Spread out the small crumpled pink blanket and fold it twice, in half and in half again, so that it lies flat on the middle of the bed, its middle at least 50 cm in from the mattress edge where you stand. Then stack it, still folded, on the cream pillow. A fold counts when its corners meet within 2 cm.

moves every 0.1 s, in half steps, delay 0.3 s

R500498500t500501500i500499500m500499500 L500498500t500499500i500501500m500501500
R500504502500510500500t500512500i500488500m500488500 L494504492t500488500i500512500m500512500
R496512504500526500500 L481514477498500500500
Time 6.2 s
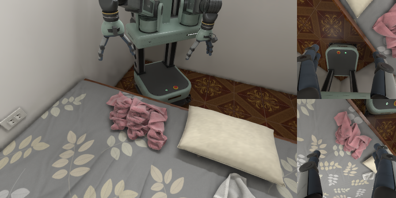C547 R459587400500600500592500539126t500425646i512574647m488574647e466534423 L567608438500600500408500461126t500575645i512426647m488426647e569553462

R490526508500556500500t500511499i500489499m500489499 L464530454494498502500t500489500i500511500m500511500
R483540511500588500500t500507499i500490499m500490499 L445544429492498504500t500492499i500511499m500510499
R479550515500612500500t500506500i500489500m500489500 L430556409490498504500t500494500i500511500m500511500
R477556517500624500500t500506500i500488500m500488500 L419562400488498505500t500494500i500511500m500511500
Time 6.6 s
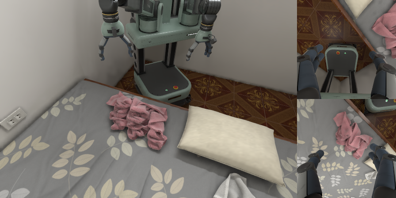C547 R459588401500600500595500530110t500436646i512563647m488563647e466535423 L565610436500600500408500461111t500564646i512437647m488437647e568553461

R477558517500628500500t500506500i500489500m500489500 L417564398488498505500t500494500i500505500m500505500
R477558517500628500500t500507500i500495500m500495500 L417564396486498505500t500493500i500505500m500505500
R477558517500628500500t500508500i500496500m500496500 L417566396486498505500t500496500i500501500m500501500
R477558517500628500500t500508500 L417566398486496505500t500496501i500508500m500508500
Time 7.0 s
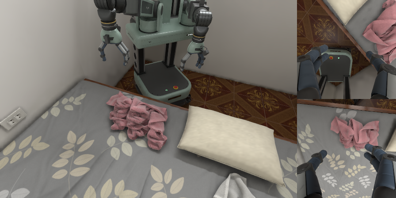C547 R455597403500600500594500467090t500443646i512550647m488550647e463542425 L553619420498600494408496460091t500557646i512449647m488448647e560560450

R477558517500630500500t500504501i500492500m500492500 L418574412488490507500t500498500i500501500m500501500
R477558517500630500500t500502500i500499500m500499500 L421584434492478506500t500499500i500502500m500502500
R477558517500630500500i500498500m500498500 L426600466498464508500t500488499i500508500m500508500
R477558517500628500500t500512499i500493500m500493500 L430614493502448508500t500499500i500498500m500499500
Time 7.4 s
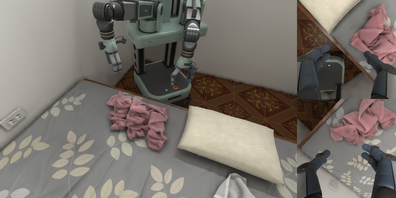C547 R451608406500600500545500411076t500452646i512545647m488545647e460551428 L538631402496599488409491459081t500552646i512453647m488453647e548570436

R477562517500628500500t500502500i500502500m500502500 L437616513504438508500
R475566517500628500500 L441610521504436508500t500504500
R475572519500628502500i500505500m500505500 L457586518504450506500
R475578519500628502500 L471556513i500499500
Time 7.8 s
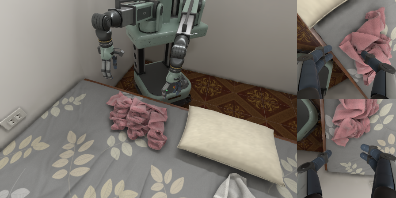C547 R446620409501600500461500408064t500459646i512540647m488540647e456562432 L524651397495599486425487435075t500547646i512455647m488455647e535588429

R475584519500630500500 L486526507500488502500m500499500
R473584519500630500500 L494510504500496502500
R473584519500630500500
R473584519500628500500
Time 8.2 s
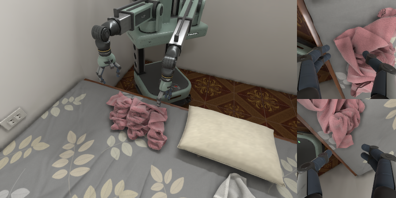C547 R442633412500600500408500461072t500455646i512544647m488544647e453572435 L518663399496599487441487420079t500549646i512452647m488453647e529598431

R475586519500628500500
R475586519500628502500
R473584519500630502500
R473582519500628502500
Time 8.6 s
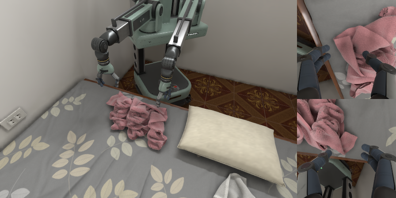C547 R437646415501600500404501527072t500455646i512544647m488544647e449582437 L518664400495599487442487420079t500549646i512452647m488452647e529599431

R477574517500616500500
R483560515500594500500
R488540509500564500500
L502498500
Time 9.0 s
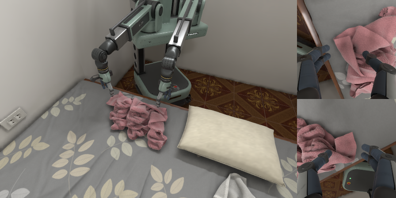C547 R433661418500600500449500586072t500455646i512544647m488544647e446594439 L518664400495599487442487420079t500549646i512452647m488452647e529599431

R498506502
hold
hold
hold
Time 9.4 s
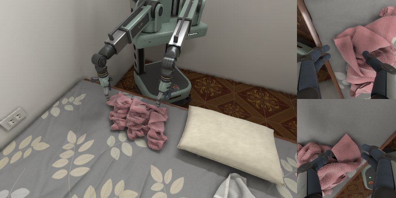C547 R431668419501600500483500598072t500455646i512544647m488544647e443601440 L518664400495599487442487420079t500549646i512452647m488452647e529599431

hold
hold
R502496500
R502494500 L502496500
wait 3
R500506500 L500508500
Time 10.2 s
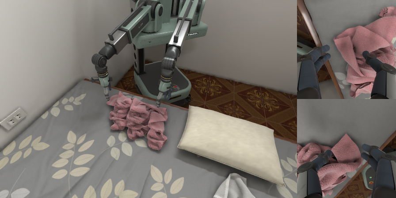C547 R431668420500600500482500598072t500455646i512544647m488544647e443601440 L518663399495599487442487420079t500549646i512452647m488452647e529598431

R500516500 L500520500
R500532502 L500538500502500500500
R500544502 L500552502
R500554500 L500562502504500498500
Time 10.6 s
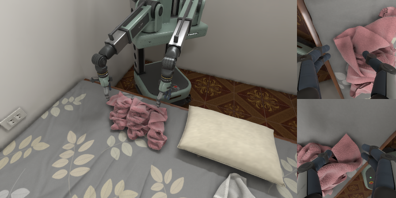C547 R431669420500600500482500598072t500455646i512544647m488544647e443602440 L518665399495599487442487420079t500549646i512452647m488452647e529600431

R500558500 L498564502
R500556500 L498564500504500498500
R500550502 L500558500
R500536500 L500544500
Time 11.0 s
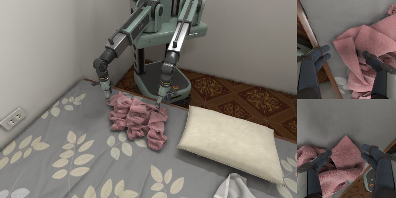C547 R430678420501600500482500598072t500455646i512544647m488544647e443609440 L518675400496599489442489420079t500549646i512452647m488452647e528608429

R500522500 L500528500
R500510500
hold
hold
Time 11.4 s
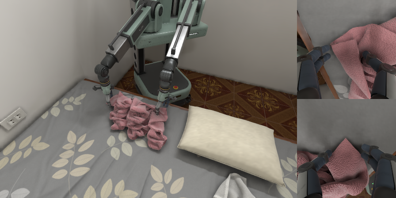C547 R430686420501600500482500598072t500455646i512544647m488544647e442615439 L517683399497599490442490419079t500549646i512452647m488452647e528615428

Rt500504500i500495500m500495500 Lt500496500i500505500m500505500
hold
Rt500504500 Lt500496500
Rt500505500i500495500m500495500 Lt500497500i500505500m500505500
Rt500505500i500495500m500495500 Li500505500m500505500
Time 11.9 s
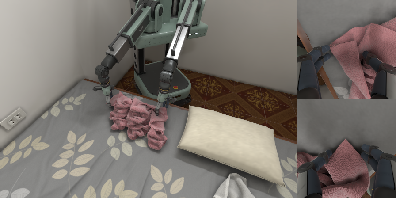C547 R430686420500600500482500598069t500456646i512543647m488543647e442616439 L517684400497599490442490419076t500547646i512454647m488454647e528616428

Rt500505500i500495500m500495500 Lt500498500i500505500m500505500
Rt500505500i500495500m500495500 Lt500496500i500505500m500505500
Rt500505500i500495500m500495500 Lt500495500i500505500m500505500
Rt500505500i500495500m500495500 Li500505500m500505500
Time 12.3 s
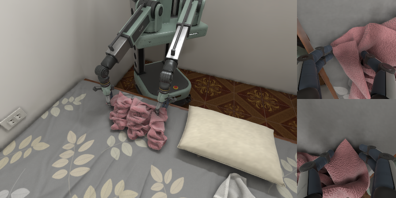C547 R430686420500600500482500598058t500462646i512537647m488537647e442616439 L517684400497599490442490419068t500544646i512459647m488460647e528616428

Rt500506500i500495500m500495500 Lt500495500i500505500m500505500
Rt500506500i500495500m500495500 Lt500495500i500505500m500505500
Rt500506500i500495500m500495500 Lt500495500i500505500m500505500
Rt500506500i500495500m500495500 Lt500495500i500505500m500505500
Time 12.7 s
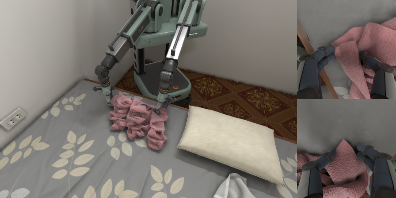C547 R430686420500600500482500598049t500467646i512532647m488533647e442616439 L517684400497599490442490419059t500540646i512464647m488464647e528616428

Rt500506500i500495500m500495500 Lt500495500i500505500m500505500
Rt500506500i500495500m500495500 Lt500495500i500505500m500505500
Rt500506500i500495500m500495500 Lt500494500i500506500m500505500
Rt500506500i500495500m500495500 Lt500494500i500506500m500505500
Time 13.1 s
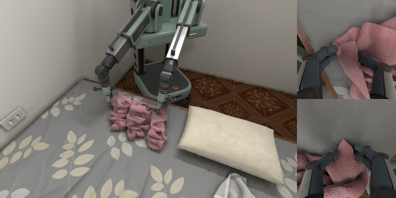C547 R430686420500600500482500598036t500474646i512527647m488527647e442616439 L517684400497599490442490419048t500535646i512469647m488470647e528616428

Rt500506500i500495500m500495500 Lt500494500i500506500m500505500
Rt500506500i500495500m500494500 Lt500494500i500506500m500505500
Rt500506500i500495500m500494500 Lt500494500i500506500m500505500
Rt500506500i500495500m500494500 Lt500494500i500506500m500505500
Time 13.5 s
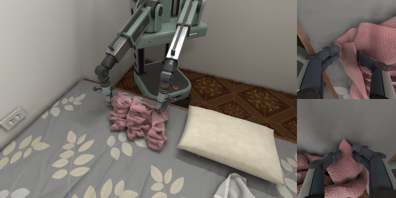C547 R430686420500600500482500598022t500481646i512520647m488521647e442616439 L517684400497599490442490419035t500528646i512476647m488476647e528616428

Rt500506500i500495500m500494500 Lt500494500i500506500m500506500
Rt500506500i500495500m500494500 Lt500494500i500506500m500506500
Rt500507500i500494500m500494500 Lt500494500i500506500m500506500
Rt500507499i500494499m500493499 Lt500494500i500506500m500506500
